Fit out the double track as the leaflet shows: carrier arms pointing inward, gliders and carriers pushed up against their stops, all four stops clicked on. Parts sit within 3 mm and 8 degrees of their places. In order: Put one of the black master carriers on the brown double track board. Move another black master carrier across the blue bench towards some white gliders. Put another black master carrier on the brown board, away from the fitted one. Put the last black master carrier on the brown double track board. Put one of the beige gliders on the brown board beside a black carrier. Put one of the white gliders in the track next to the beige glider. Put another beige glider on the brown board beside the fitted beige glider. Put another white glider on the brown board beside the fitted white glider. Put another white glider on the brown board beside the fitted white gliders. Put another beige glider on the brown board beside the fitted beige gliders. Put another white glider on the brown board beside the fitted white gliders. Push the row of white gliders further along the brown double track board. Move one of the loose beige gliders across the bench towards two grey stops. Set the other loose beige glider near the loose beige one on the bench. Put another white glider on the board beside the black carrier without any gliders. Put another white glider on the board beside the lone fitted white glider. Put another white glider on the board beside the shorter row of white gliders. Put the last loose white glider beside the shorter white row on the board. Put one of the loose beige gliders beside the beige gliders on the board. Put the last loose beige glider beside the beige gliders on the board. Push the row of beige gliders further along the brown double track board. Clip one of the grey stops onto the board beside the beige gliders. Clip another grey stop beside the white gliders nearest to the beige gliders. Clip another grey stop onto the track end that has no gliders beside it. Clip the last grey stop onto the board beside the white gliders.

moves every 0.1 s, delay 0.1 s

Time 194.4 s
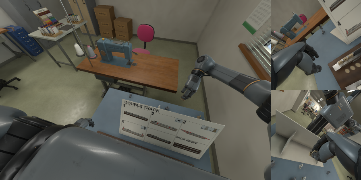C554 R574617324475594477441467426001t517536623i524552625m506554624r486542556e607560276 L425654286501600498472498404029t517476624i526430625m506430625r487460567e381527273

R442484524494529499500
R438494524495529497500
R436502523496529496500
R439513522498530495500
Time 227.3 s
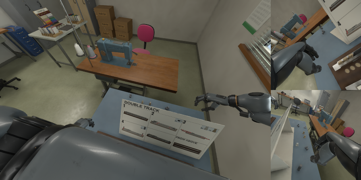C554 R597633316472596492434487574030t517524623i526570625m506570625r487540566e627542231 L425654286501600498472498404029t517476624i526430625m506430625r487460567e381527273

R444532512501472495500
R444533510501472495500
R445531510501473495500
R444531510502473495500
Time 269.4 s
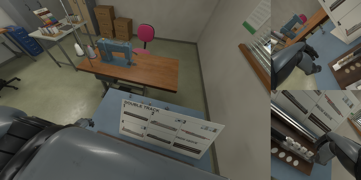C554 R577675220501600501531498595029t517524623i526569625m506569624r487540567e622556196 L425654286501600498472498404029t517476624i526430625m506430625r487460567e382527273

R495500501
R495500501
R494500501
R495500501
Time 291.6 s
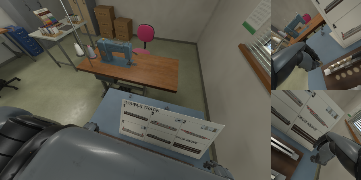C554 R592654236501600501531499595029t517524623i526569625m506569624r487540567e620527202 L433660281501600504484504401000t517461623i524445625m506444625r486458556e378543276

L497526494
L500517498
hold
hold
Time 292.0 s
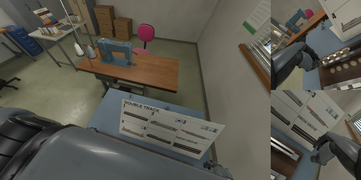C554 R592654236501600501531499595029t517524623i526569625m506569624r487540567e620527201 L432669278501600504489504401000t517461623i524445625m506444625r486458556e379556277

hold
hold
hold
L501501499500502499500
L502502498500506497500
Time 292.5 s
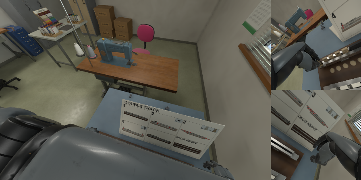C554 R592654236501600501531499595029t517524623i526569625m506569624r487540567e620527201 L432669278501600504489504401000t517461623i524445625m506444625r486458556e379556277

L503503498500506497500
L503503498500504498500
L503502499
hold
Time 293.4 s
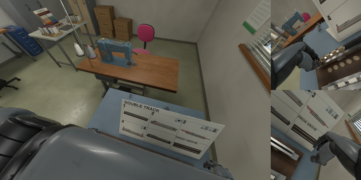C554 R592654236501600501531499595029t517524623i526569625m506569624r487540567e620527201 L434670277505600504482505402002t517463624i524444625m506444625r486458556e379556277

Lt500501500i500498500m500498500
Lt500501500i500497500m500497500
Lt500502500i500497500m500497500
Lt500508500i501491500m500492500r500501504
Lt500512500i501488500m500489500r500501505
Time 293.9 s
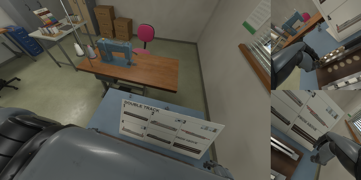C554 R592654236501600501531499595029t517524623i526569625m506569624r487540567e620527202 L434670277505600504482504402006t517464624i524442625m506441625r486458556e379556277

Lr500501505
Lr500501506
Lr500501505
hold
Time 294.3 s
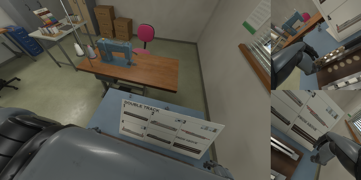C554 R592654236501600501531499595029t517524623i526569625m506569624r487540567e620527202 L434670277505600504482505402029t516476624i526430625m506430625r487459564e379556277

L496500501500502501500r500500502
L489500504498506502500
L487502510496507503500
L491505517497506503500
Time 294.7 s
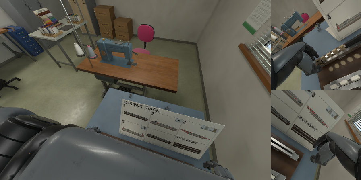C554 R592654236501600501531499595029t517524623i526569625m506569624r487540567e620527202 L432670278503600502478503402029t516476624i526430625m506430625r487460566e379554277

L497507518498504502500
L501507513
L502505507
hold
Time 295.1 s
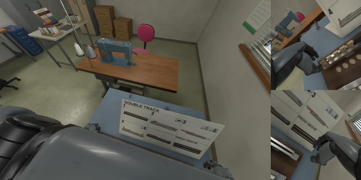C554 R592654236501600501531499595029t517524623i526569625m506569624r487540567e620527201 L429673284500600499472499404030t516476624i526430625m506430625r487460567e379551278

hold
L500500500
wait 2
L501500499
L503499498
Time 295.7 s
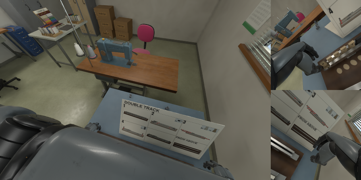C554 R592654236501600501531499595029t517524623i526569625m506569624r487540567e620527201 L430674285500600499472499404030t516476624i526430625m506430625r487460567e379552279

L505499497
L507500497
L507501498
L506501499
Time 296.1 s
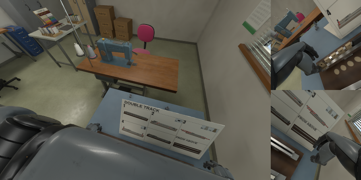C554 R592654236501600501531499595029t517524623i526569625m506569624r487540567e620527202 L432674284500600499472499404030t516476624i526430625m506430625r487460567e379553279

L505501499
L505501498
L506500498
L506500498t501500500
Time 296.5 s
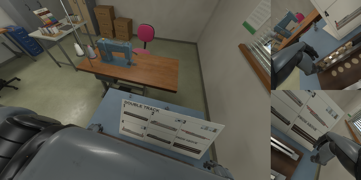C554 R592654236501600501531499595029t517524623i526569625m506569624r487540567e620527202 L435674283500600499472499404029t516476624i526430625m506430625r487460567e379555279

L506500498
L506500498
L504500499
hold
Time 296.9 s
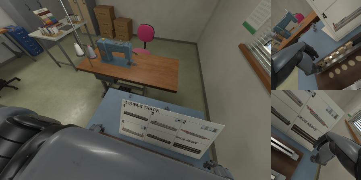C554 R592654236501600501531499595029t517524623i526569625m506569624r487540567e620527201 L437674283500600499472499404029t517476624i526430625m506430625r487460567e380557279

hold
L499491500
L498480502500501500500
L499468508500503500500
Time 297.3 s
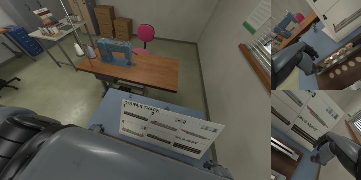C554 R592654236501600501531499595029t517524623i526569625m506569624r487540567e620527201 L437671283500600499472499404030t517476624i526430625m506430625r487460567e379556279

L503463517500507500500
L514473533500514500500
L525489547500520499500
L531497553500523499500
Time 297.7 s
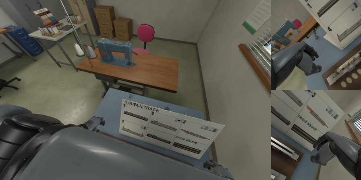C554 R592654236501600501531499595029t517524623i526569625m506569624r487540567e620527202 L441659293500600499458499409030t517476624i526430625m506430625r487460567e379540278

L532499555500524500500
L533499554500524500500e507512523
L533499552500524500500
L534499553500524500500
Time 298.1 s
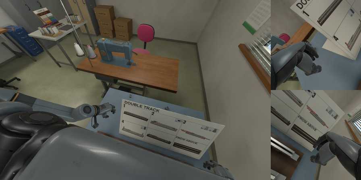C554 R592654236501600501531499595029t517524623i526569625m506569624r487540567e620527201 L455659316500600499428499430030t517476624i526430625m506430625r487460567e382543284

L534500552500524499500
L533500552500524499500
L531502550500522500500
L525507541500518500500
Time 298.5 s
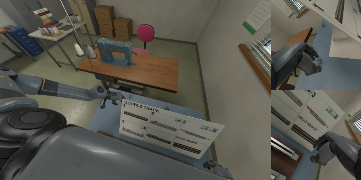C554 R592655236501600501531499595029t517524623i526569625m506569624r487540567e620527201 L469659339500600498408499460030t517476624i526430625m506430625r487460567e389551298

L518512530500513500500
L509514515500507500500
L502513504
L498509499501500500500
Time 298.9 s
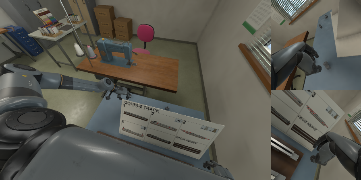C554 R592655236501600501531499595029t517524623i526569625m506569624r487540567e620527201 L476665350499600497403499476030t517476624i526430625m506430625r487460567e398561307

hold
hold
hold
hold
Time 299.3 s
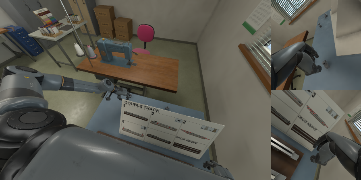C554 R592655236501600501531499595029t517524623i526569625m506569624r487540567e620527201 L476666350499600498403499476030t517476624i526430625m506430625r487460567e398562307

L501507497
L503514494
L503519493500499500500
L502520495
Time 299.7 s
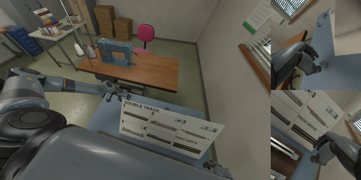C554 R592655236501600501531499595029t517524623i526569625m506569624r487540567e620527202 L477670348499600498403499476030t517476624i526430625m506430625r487460567e398564307

L501516496
L500510497
hold
hold
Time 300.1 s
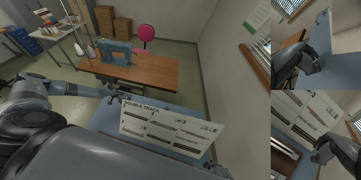C554 R592655236501600501531499595029t517524623i526569625m506569624r487540567e620527201 L477676347499600498403499475030t517476624i526430625m506430625r487460567e399570306

hold
hold
hold
L500500501
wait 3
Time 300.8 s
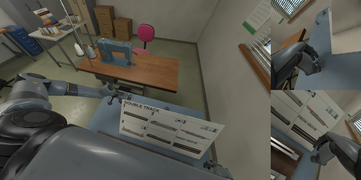C554 R592655236501600501531499595029t517524623i526569625m506569624r487540567e620527201 L477676347499600498403499475030t517476624i526430625m506430625r487460567e399570307

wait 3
Lt499495500i499507500m500505500
hold
Li499507499m500505500
Lt500496500i499507499m500505500
Lt500496500i499506500m500505500
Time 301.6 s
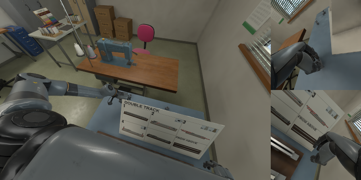C554 R592655236501600501531499595029t517524623i526569625m506569624r487540567e620527201 L477676347499600498403499475019t516471624i525437625m506435625r487460567e399570307

Lt500496500m500505500
Lt500496500i500505500m500505500
Lt500496500i499506500m500505500
Lt500495500i499506500m500506500
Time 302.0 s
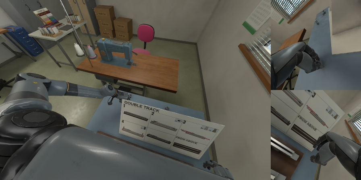C554 R592655236501600501531499595029t517524623i526569625m506569624r487540567e620527201 L477676347499600498403499475007t517467624i524444625m506442625r487460567e399570307

Lt500495500m500506500
Lt501498499i500503499m500501499
Lt501492497i500506497m500502498r500500498
Lt502486495i499508497m500505497r500500497
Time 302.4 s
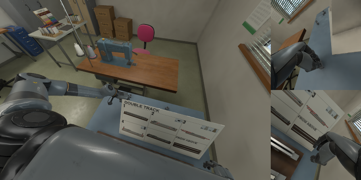C554 R592655236501600501531499595029t517524623i526569625m506569624r487540567e620527201 L477676347499600498403499475002t517465624i524447625m506445624r487460566e399570307

Lm500505497
L500500500t502489497i499507498m500504498r500500497
Lr500500497
hold
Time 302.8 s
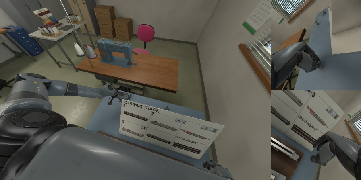C554 R592655236501600501531499595029t517524623i526569625m506569624r487540567e620527201 L477676347499600498403499475001t516464623i524448625m506446624r487460563e399570307

Lr500500497
hold
L500494500
L499484500r500499498
L498469499501499500500
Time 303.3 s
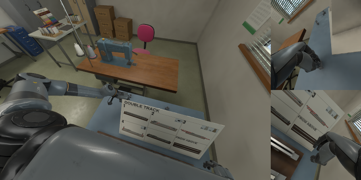C554 R592655236501600501531499595029t517524623i526569625m506569624r487540567e620527201 L477675347499600498403499475001t516464623i524448625m506446624r487460560e399569307

L496454495501497500500
L488457480500491500500i499507497r500499498
L474474460500482499500t502487496i499508497m500505498
L463490446500476499500t502485495i499509496r500499499
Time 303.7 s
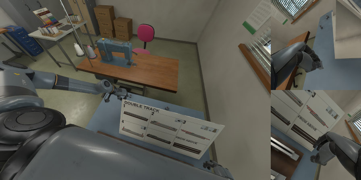C554 R592655236501600501531499595029t517524623i526569625m506569624r487540567e620527201 L473658341499600500406499465000t516464623i524448625m506446624r487458557e390550300

L460498443500475499500m500506497
L459502443500474499500e480482458
L460504443500474499500t503485495
L462503443500473499500
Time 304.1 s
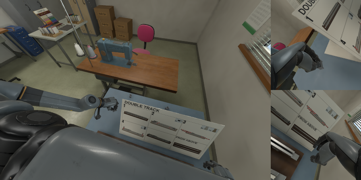C554 R592654236501600501531499595029t517524623i526569625m506569624r487540567e620527202 L456656318501600501426501433000t516463623i524448625m506446624r486457557e382541283

L462502442500473499500
L462501442501474500500
L461501441501474500500
L467507449500477500500
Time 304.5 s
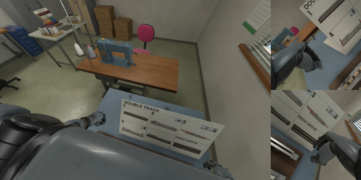C554 R592654236501600501531499595029t517524623i526569625m506569624r487540567e620527201 L441656296502600502453503412000t516463623i524448625m506446624r486457557e380537277

L477519461500483500500
L488526476500490501500
L496524490
L500516497
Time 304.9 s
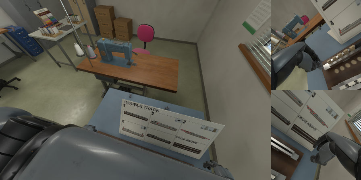C554 R592654236501600501531499595029t517524623i526569625m506569624r487540567e620527202 L431664278502600504478504403000t516463623i524448625m506446624r486457557e378548275

L501507499t503487495m500504498
Lt502490497i499507498m500503499
L500500500i499507497
hold
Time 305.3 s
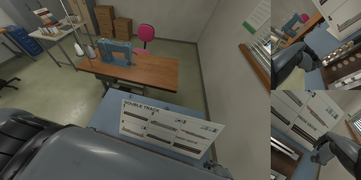C554 R592654236501600501531499595029t517524623i526569625m506569624r487540567e620527202 L431667278501600504478504403000t516463623i524447625m506446624r486457557e378550275

hold
L501500500499497500500e501502505
L504500500499492499500e501506505
L506500501499490499500e500508501
